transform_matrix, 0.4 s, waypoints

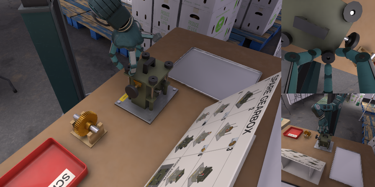R 187 -358 168, 0 0 -100, -79 -61 0, 39, tips 0 -27 152, 24 14 152, -24 14 152. Base. Camera 120 -893 571, 14 69 -70, 98 -19 1
matrix: 0.611 -0.791 0.002 0.187 -0.791 -0.611 -0.001 -0.358 0.002 -0.002 -1.000 0.168; gripper: 0.039; thumb: 0.000 -0.027 0.152; index: 0.024 0.014 0.152; middle: -0.024 0.014 0.152
base: 0.000 0.000 0.000

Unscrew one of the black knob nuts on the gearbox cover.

matrix: 0.196 -0.981 -0.002 0.187 -0.981 -0.196 0.001 -0.358 -0.001 0.002 -1.000 0.176; index: 0.025 0.014 0.153
base: 0.000 0.000 -0.001
